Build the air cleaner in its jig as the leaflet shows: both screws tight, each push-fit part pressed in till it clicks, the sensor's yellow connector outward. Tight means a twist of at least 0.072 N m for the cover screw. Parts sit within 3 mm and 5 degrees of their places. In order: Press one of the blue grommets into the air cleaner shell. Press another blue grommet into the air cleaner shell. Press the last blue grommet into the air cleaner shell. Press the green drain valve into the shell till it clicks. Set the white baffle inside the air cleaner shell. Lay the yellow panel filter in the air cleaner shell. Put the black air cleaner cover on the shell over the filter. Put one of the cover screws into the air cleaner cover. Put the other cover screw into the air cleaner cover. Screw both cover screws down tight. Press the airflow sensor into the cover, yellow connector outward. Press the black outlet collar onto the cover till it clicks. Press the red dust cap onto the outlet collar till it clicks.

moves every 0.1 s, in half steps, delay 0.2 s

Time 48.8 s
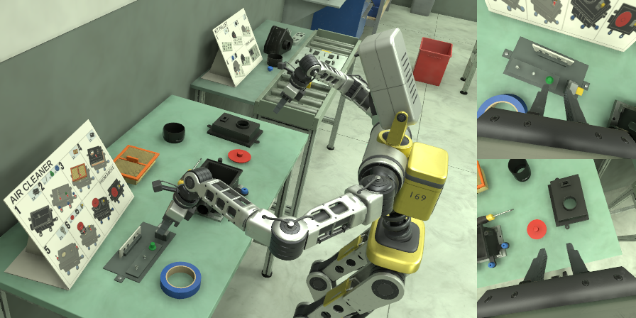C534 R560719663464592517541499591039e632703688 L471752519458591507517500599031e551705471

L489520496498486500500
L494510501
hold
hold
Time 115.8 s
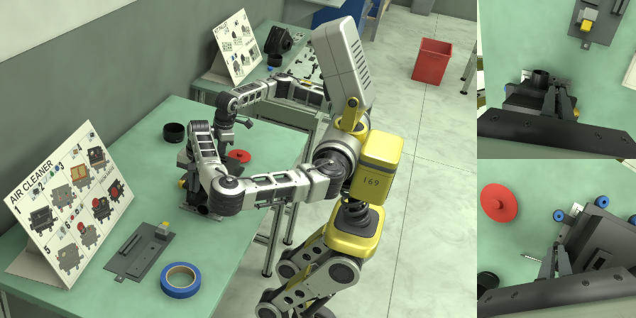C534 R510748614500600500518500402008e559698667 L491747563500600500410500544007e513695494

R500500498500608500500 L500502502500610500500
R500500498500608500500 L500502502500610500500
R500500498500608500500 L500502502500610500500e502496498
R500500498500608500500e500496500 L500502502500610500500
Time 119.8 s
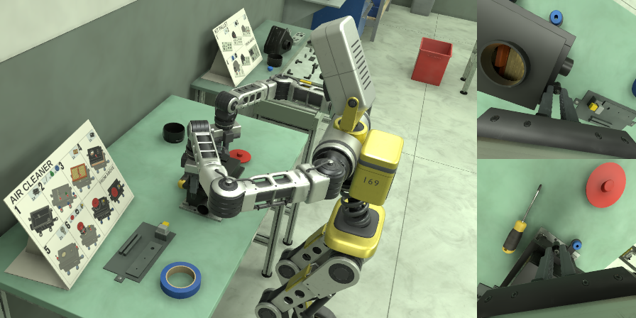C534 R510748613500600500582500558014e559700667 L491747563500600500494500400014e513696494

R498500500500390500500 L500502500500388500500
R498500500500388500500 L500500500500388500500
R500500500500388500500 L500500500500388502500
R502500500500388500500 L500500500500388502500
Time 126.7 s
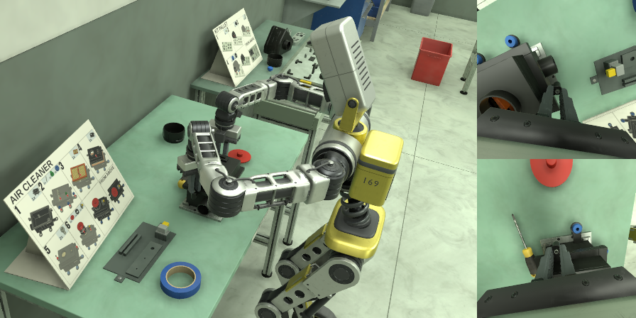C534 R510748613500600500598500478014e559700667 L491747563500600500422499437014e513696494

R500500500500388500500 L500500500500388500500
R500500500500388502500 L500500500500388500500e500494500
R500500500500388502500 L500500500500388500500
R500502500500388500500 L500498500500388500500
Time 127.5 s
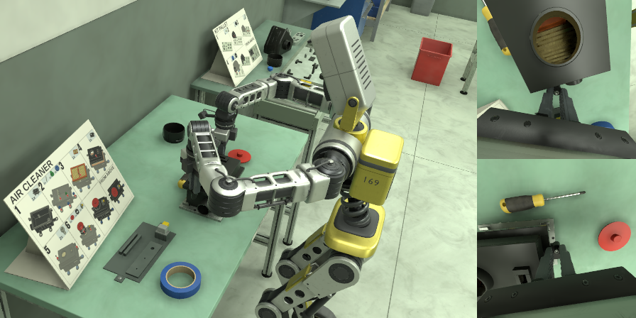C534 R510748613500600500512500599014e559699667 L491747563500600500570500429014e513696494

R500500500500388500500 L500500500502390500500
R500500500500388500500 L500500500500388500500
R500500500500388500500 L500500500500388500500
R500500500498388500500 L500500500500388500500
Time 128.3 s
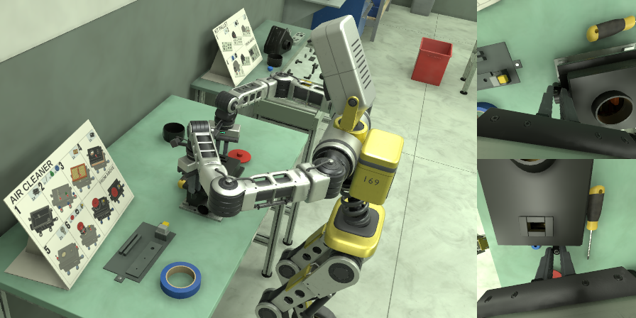C534 R510747613500600500400500501014e559698667 L491747563500600500563500577014e513695494

R500500500500388500500 L500500500500388500500e500494502
R500500500500390500500 L500500500500388500500
R500500500500390500500 L500498500500390500500
R498500500500388500500 L500500500500390500500
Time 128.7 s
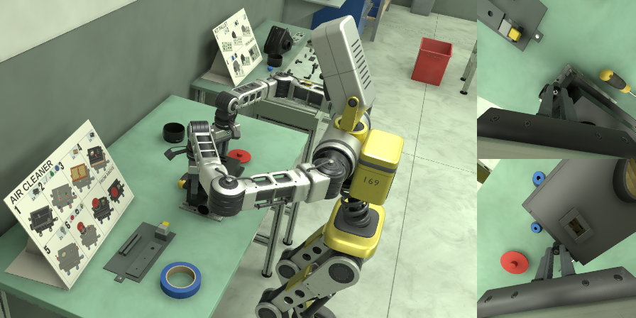C534 R510748613500600500425500434014e559698667 L491747563500600500495500600014e513695494

R500500500500388500500 L500500500500388500500
R500500500500388500500 L500500502500388500500
R500500500500388500500 L500500500500388500500e500496500
R500500500500396500500 L500502500500396500500
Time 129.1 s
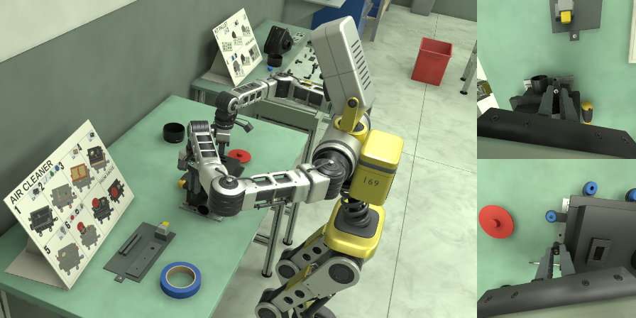C534 R510748613500600500509500400014e559698667 L491747563500600500417500555014e513695494

R500500500500434500500 L500500500500434502500
hold
hold
R500500500500500502486 L500500500500500500486
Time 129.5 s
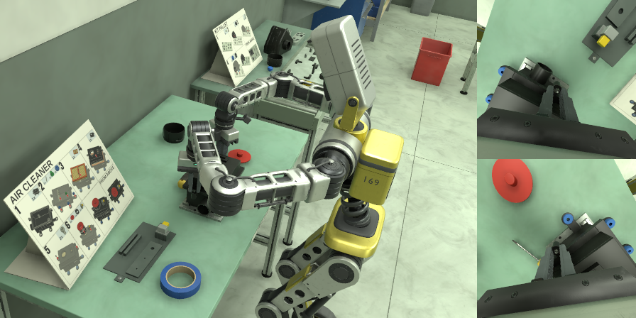C534 R510748613500600500564500423014e559697667 L491747563499600500400499498014e513695494

hold
hold
hold
R500500500500508498500 L500500500500508498500
R500500500500548498500 L500500500500548498500
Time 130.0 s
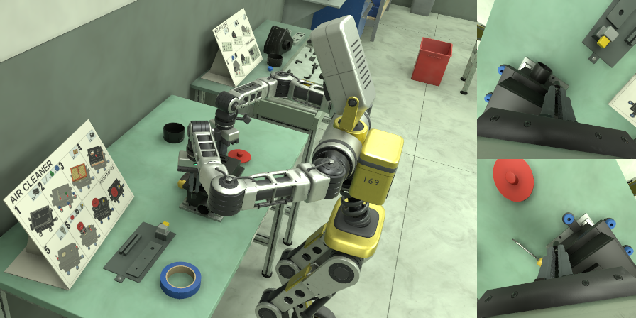C534 R510748613499600500564500423008e559697667 L491747563499600500400499497008e513695494

R500500500500588500500 L500500500500588500500
R500500500500606500500 L500500500500606500500e502496498
R500500500500610500500 L500500500500610500500
R500500500500612500500 L500500500500612500500
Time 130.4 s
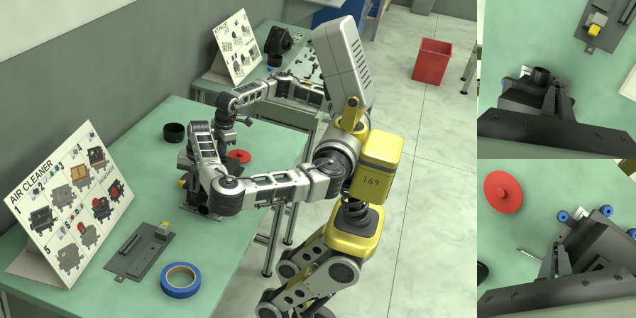C534 R510748613500600500535500406008e559697667 L491747563500600500405500531008e513695494

R500500500500612500500 L500500500500612500500
R500500500500612500500 L500500500500612500500
R500500500500612500500 L500500500500612500500
R500500500500612500500 L498500502500612500500e500494500
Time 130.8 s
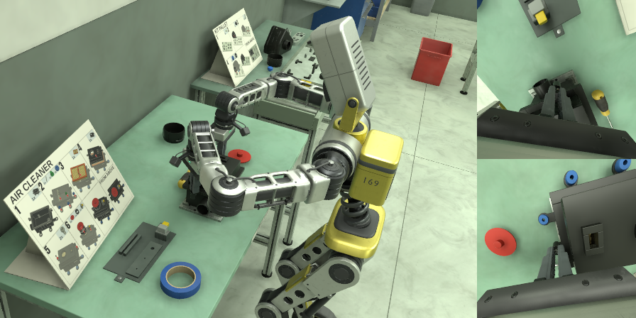C534 R510748613500600500454500411008e559698667 L491747563500600500459500591008e513695494

R500500500500612500500 L498500502500612500500
R500500500500612500500 L499500504500612500500
R500500498500612500500 L499500504500612500500
R500500498500612500500 L499500504500612500500
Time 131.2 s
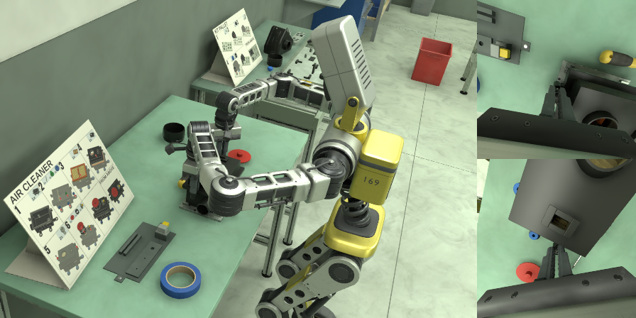C534 R510748614500600500403500475008e559698667 L491747562500600500540500591008e513695494

R500500498500612500500 L501500506502612500500
R498500500500612500500 L501500506502612500500
R498500500500612500500e500500500 L502500508502614500500e500496500
R500500500500612500500 L503500507502614498500
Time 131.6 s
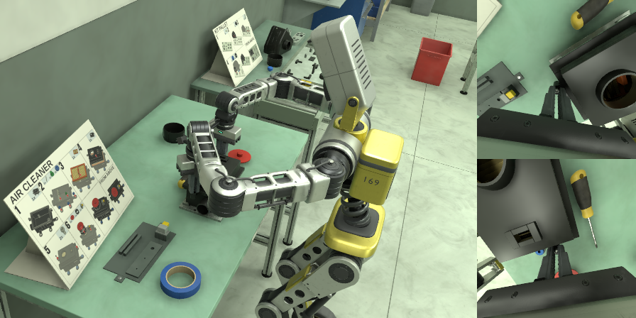C534 R511748613500600500416500555008e559698667 L491747562500600499595501532008e513696494

R500500498500612500500 L503500507502612498500
R500500498500612500500 L503500507502612498500
R500500498500612500500 L505500507502612498500
R500500500500612500500 L505500507502612498500
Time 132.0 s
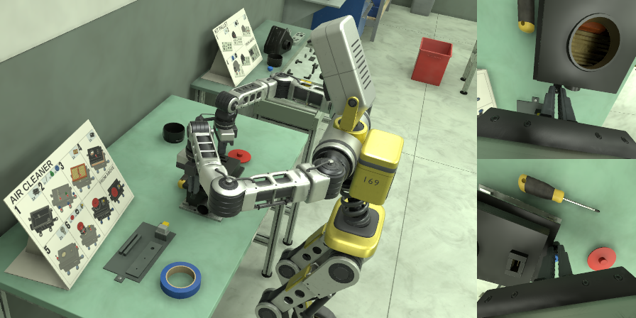C534 R510748614500600500485500599008e559698667 L491747562499600499587500451008e513695494

R500500500500612500500 L505500505500614498500
R500500500500612500500 L505500505500614498500e500496502
R500500500500612500500 L505500505500612498500
R500500500500612500500 L505500505500612498500
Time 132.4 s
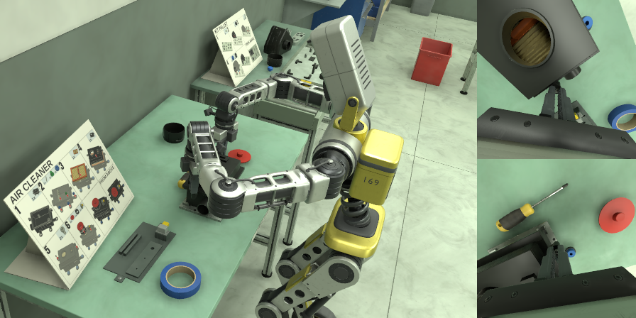C534 R510748613500600500563500577008e559699667 L490747562499600500521500402008e513696494

R500500500500612500500 L505500503500612498500
R500500500500612500500 L505498503500612498500
R500500500500604500500 L504498501500604498500
R500500500500566498500 L504498501500566498500
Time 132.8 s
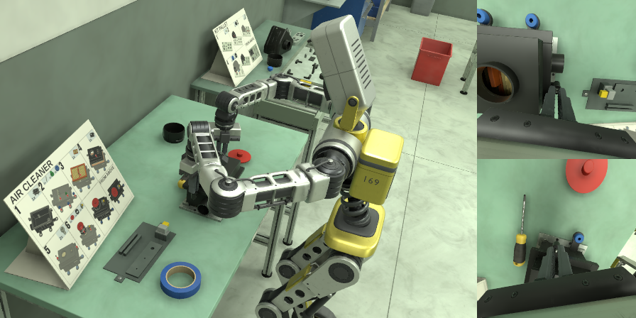C534 R510748613499600500600501505008e559699667 L491747563499600500442499419008e513696494

L502498502500524498500
hold
L502498500500500500500
hold
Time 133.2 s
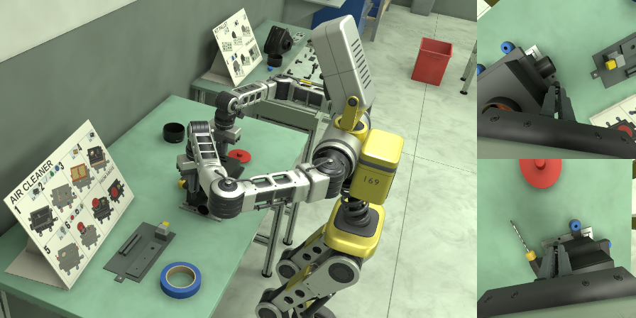C534 R510748613500600499590500456008e559700667 L491747563500600500410500457008e513697494

hold
R500500500500500500510 L502498500500500500510
R500500500500500500506 L502498500500500500506
R500500500500492500500 L500500500500492500500
R500500500500454500500e500500500 L500500500500452500500e500492502
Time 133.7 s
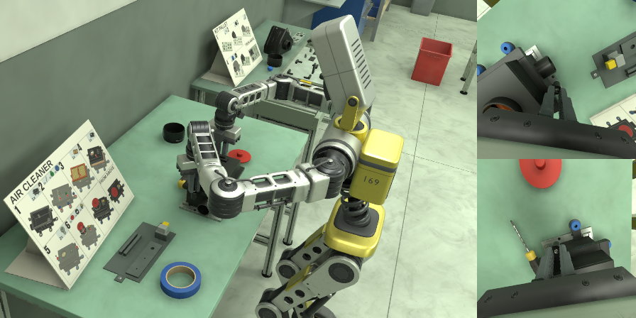C534 R510748613500600499590500456018e559700667 L491747563499600500409500457018e513696494

R500500500500412500500 L500500500500410500500
R500500500500392500500 L500500500500392500500
R500500500500390502500 L500500500500390500500
R500500500500388502500 L500500500502388500500
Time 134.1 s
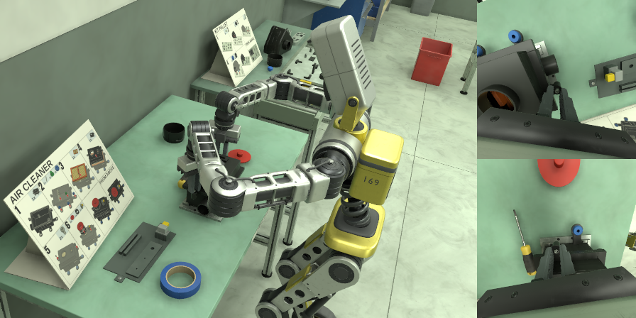C534 R510748613500600499599500488014e559700667 L491747563499600500429499429014e513696494

R500500500500388500500 L500500500502388500500
R500500500500388500500 L500502500500388500500e500494502
R500500500500388500500 L500502500500388500500
R500500502500388500500 L500500500500388500500
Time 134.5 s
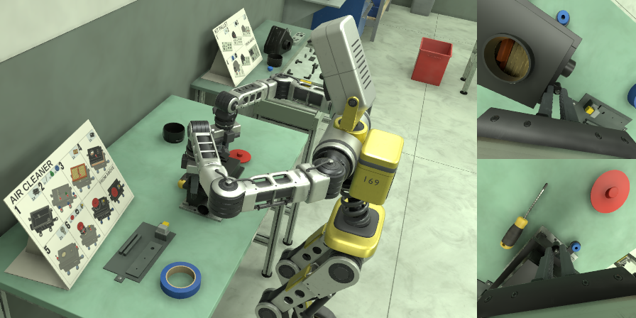C534 R510748613500600500575500566014e559699667 L491747563500600500505500400014e513696494

R500500500500388500500 L500500500500388500500
R500500500500388500500 L500500500500390500500
R500500500500390500500 L500500500500390502500
R500500500498390500500 L500500500500388502500e502494498
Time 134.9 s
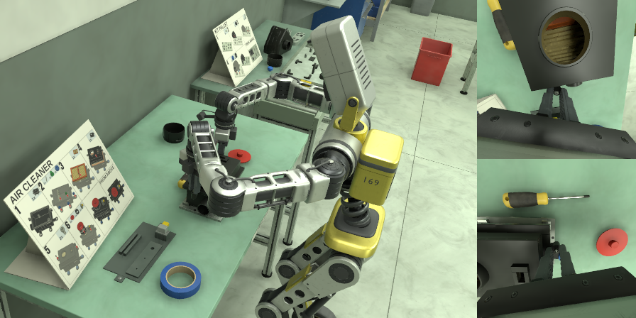C534 R510748613500600500501500600014e559699667 L491747563500600500578500437014e513696494

R500500500498388500500 L500500500502388500500
R500500500500388502500 L500498500502388500500
R500500500500388502500 L500500500500388500500
R500500500500388500500 L500500500500388500500
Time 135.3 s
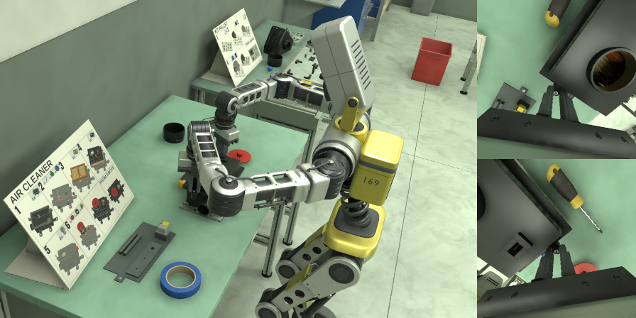C534 R510748614500600500427500568014e559698667 L491747563500600500599500515014e513695494

R500500500500388500500 L500500500500388500500
R500500500500388500500 L500500500500388500500e500494500
R500500500500388500500 L500500500500388500500
R500502500500390500500 L500500500500388502500
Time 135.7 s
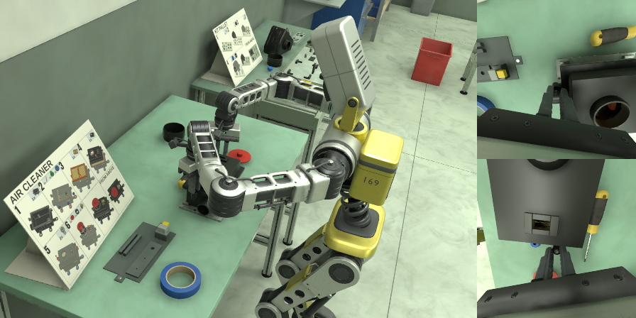C534 R510748613500600500400500491014e559698667 L491747563500600500555500584014e513696494

R500502500500390500500 L500502500500390500500
R500500500500388500500 L500500500500390500500
R500500500500388500500 L500500500500388500500e500492502
R500500500500388500500 L500500500500388500500
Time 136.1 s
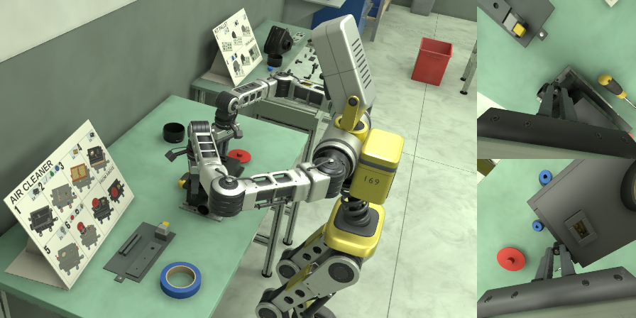C534 R510748613500600500440500420014e559697667 L491747563500600500475500597014e513695494

R498500500500388500500 L500498500500388500500
R498500500500388500500 L500500500500388500500
R500500500500396502500 L500500500500396500500
R500500500500434502500 L500500500500436500500
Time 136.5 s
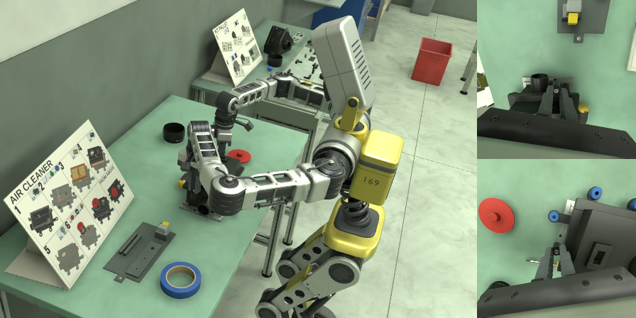C534 R510748613500600500519500402014e559698667 L491747563500600500411500546014e513694494

R500500500 L500500500500476500500
hold
R500500500500500500486 L500500500500500500486
hold
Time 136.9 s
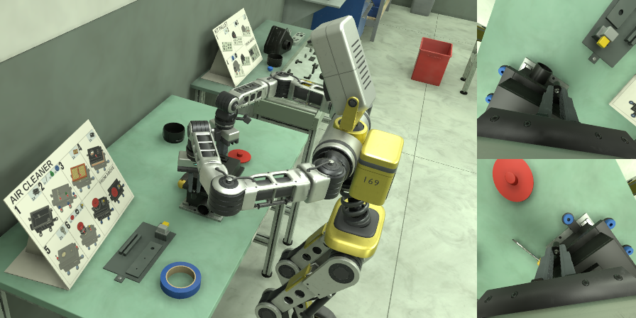C534 R510748613499600500564500423014e559697667 L491747563500600500400500497014e513695494

hold
hold
R500500500500508500500 L500500502500508500500
R500500500500548500500 L500500502500548500500
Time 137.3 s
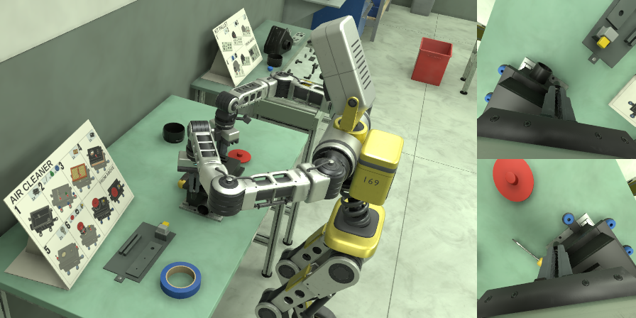C534 R510748613499600500564500423008e559697667 L491747563500600500400500497007e513695494

R500500500500588498500 L500500502500588500500
R500500500500608498500 L500500500500608500500e502494498
R500500500500612500500 L500500500500612498500
R500500500500612500500 L500500500500612498500
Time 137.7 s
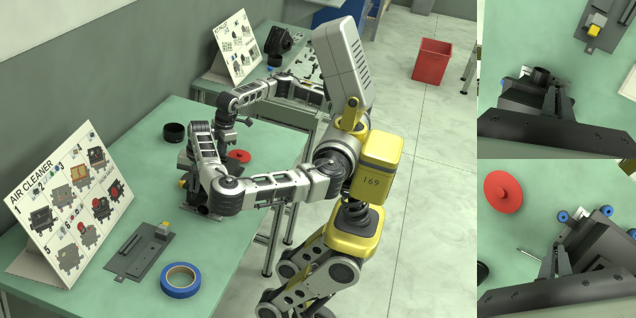C534 R510748613500600500535500406008e559697667 L491747563499600500405500531007e513695494

R500500500500610500500 L500500500500612500500
R500500500500612500500 L500500500500612500500
R500500500500612500500 L500500500500610500500
R500500500500612500500 L500500502500610500500
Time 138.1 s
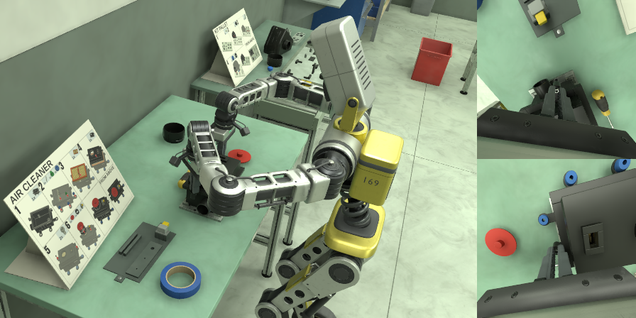C534 R510748613500600500454500411008e559698667 L491747563500600500460500591007e513695494

R500500500500612500500 L500500502500612500500e500498500
R500500500500612500500 L498500502500612500500
R500500500500612500500 L501500504500612500500
R500500500500612500500 L501500504500612500500
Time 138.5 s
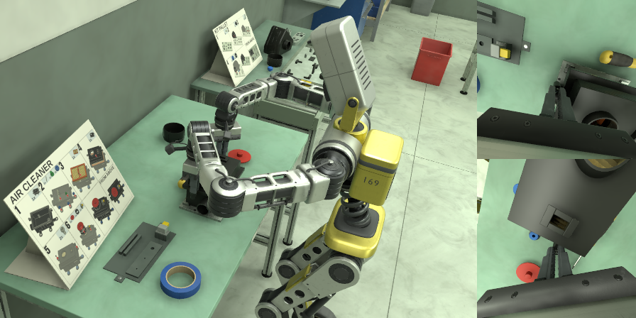C534 R510748613500600500403500475008e559698667 L491747562500600500540500592007e513695494

R500500500500612500500 L501500506502614500500
R500500500500612500500 L501500506502614500500e500494502
R500500500500612500500 L501500506502612498500
R500500500500612500500 L503500506500612498500
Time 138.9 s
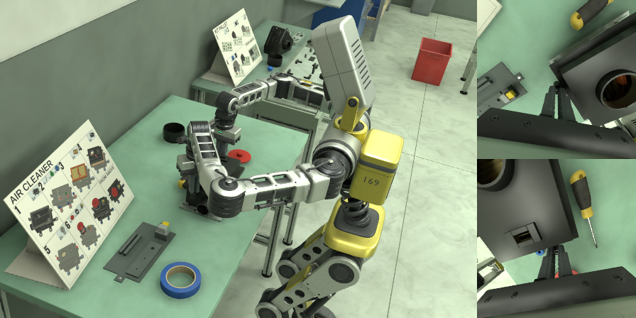C534 R510748613500600500417500555008e559698667 L491747562499600499595501531007e513696494

R500500500500612500500 L503500506500612500500
R500500500500612500500 L503500507502612500500
R500500500500610500500 L503500506502612498500
R500500500500610500500 L505500505502614498500
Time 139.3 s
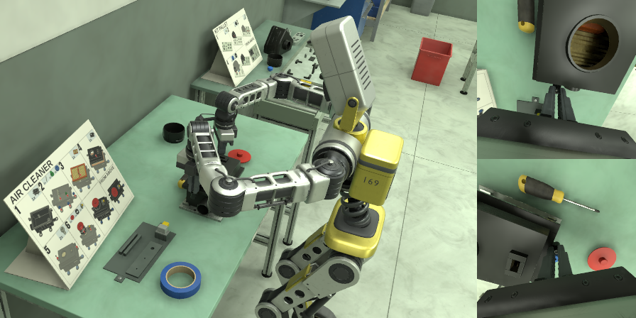C534 R510748614500600500486500599008e559699667 L491747562499600499587500450007e513695494

R500500500500612500500 L505500505500612498500e499496504
R500500500500612500500 L505500505500612498500
R500500500500612500500 L505500505500612498500
R500500500500612500500 L505498503500612498500
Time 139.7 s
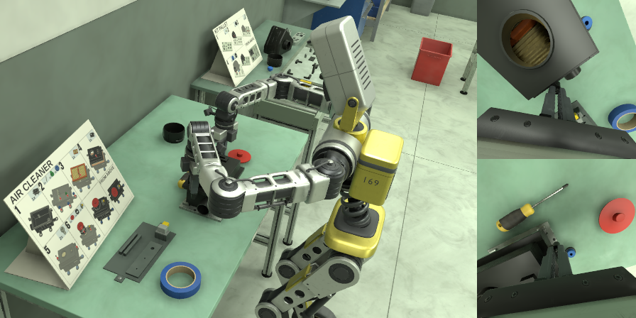C534 R510748614500600500563500577008e559699667 L490747562499600500521500402007e513696494

R500500500500612500500 L505498503500612498500
R500500500500612500500 L505498503500612498500
R500500500500606498500 L504500501500606498500e500498502
R500500500500566500500 L502500502500566498500
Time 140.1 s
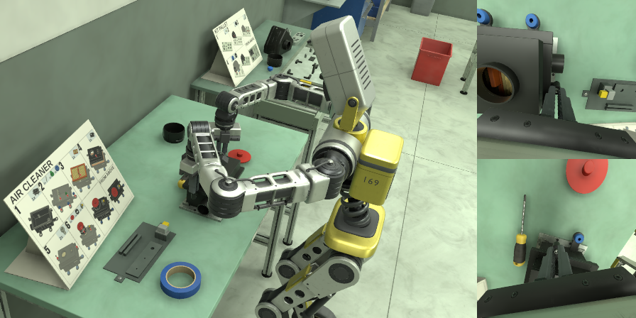C534 R510748614499600500600501505008e559700667 L491747563499600500442499419007e513696494

R500500500500524500500 L502498502500524498500
hold
L502498502500500500500
R500500500500500500510 L502498502500500500510
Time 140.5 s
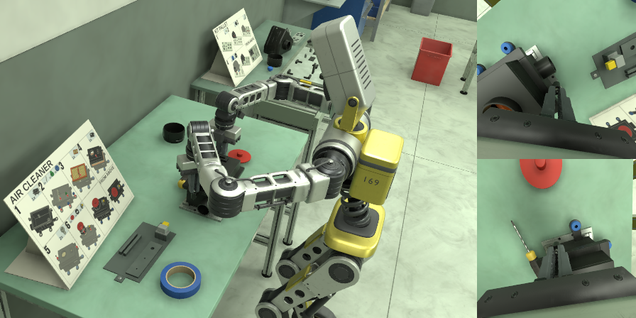C534 R510748614500600500590500456008e559700667 L491747563500600500410500457007e513696494

R500500500500500500506 L502498502500500500507
hold
L500500500
R500500498500492500500 L500500498500490500500
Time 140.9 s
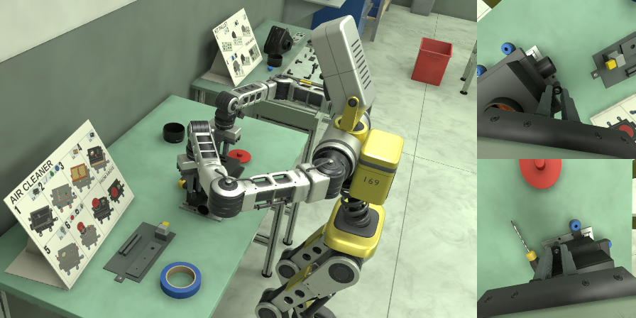C534 R510748614500600500590500456016e559700667 L491747563500600500409500458014e513696494

R500500500500452500500 L500500498500452500500
R500500500500412500500 L500500500500412500500
R500500500500394500500 L500502500500392500500
R500500500500388500500 L500502500500388500500e502496498
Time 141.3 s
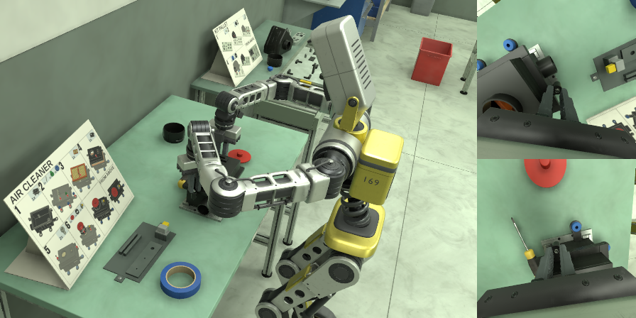C534 R510748613500600500595500470014e559700667 L491747563500600500417500444014e513696494

R500500500500388500500 L500500500500388500500
R500500500500388502500 L500498500502388500500
R500500500500388502500 L500500500502388500500
R500500500500388500500 L500500500500390500500
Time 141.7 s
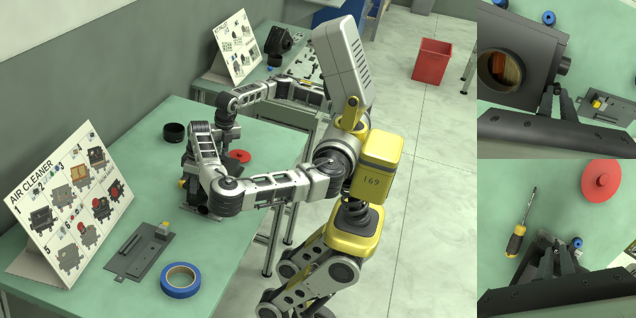C534 R510748613500600500592500539014e559699667 L491747563500600499474499403014e513696494

R500500500500388500500e500500500 L498500500500390500500e500494502
R500500500500388500500 L500500500500388500500
R500500500500388500500 L500500500500388502500
R500500500500388500500 L500500500500388502500
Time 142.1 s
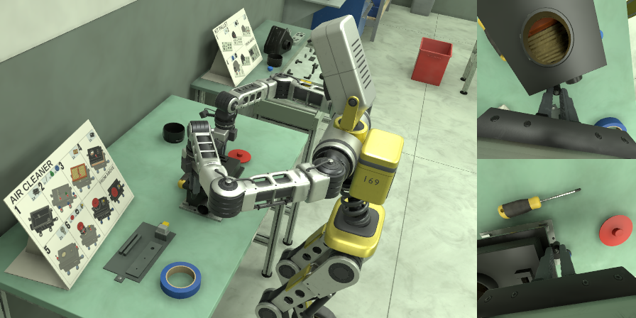C534 R510748613500600500522500598014e559699667 L491747563500600500562500422014e513696494

R500500500500388500500 L500500500500388500500
R500500500500390500500 L500500500500388500500
R500502500500390500500 L500500500500388500500e500496500
R500502500500388500500 L500500500500388500500
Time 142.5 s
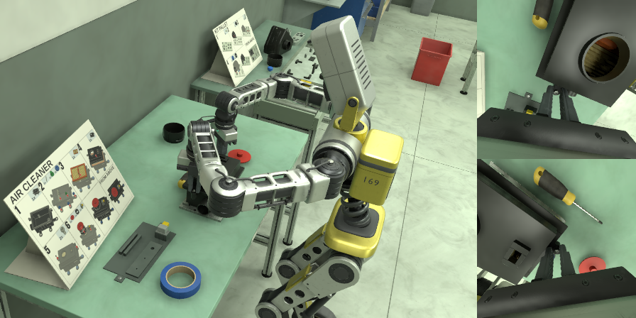C534 R510747613500600500442500582014e559698667 L491747563500600500600500494014e513696494

R500500500500388500500 L500500500502388500500
R500500500500388500500 L500500500500390502500
R500500500500388500500 L500500500500390500500e500494502
R500500500500388500500 L500500502500388500500
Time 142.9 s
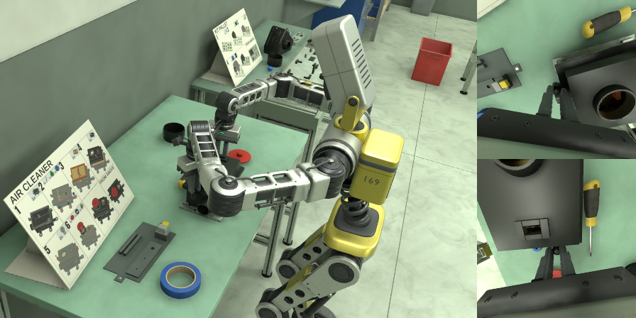C534 R510748613500600500401500512014e559698667 L491747563500600500571500570014e513695494

R500500502500388500500 L500500500500388500500
R500500502500388500500 L500500500500388500500
R500500500500388500500 L500500500500388500500
R500500500500390500500 L500500500500388500500
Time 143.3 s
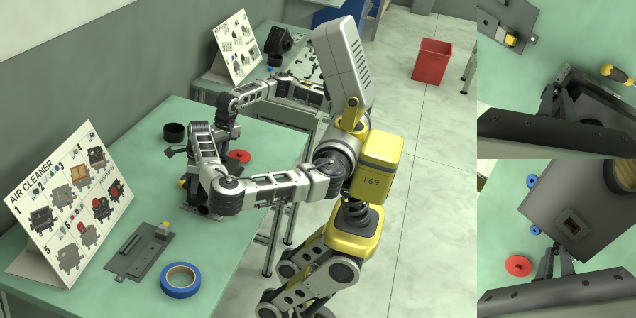C534 R510748613499600500425500434014e559698667 L491747563500600500496500600014e513695494

R498500500500390500500 L500500500500388500500e502492498
R498500500500388500500 L500500500500388500500
R500500500500388500500 L500500500500388500500
R500500500500396500500 L500500500500396500500
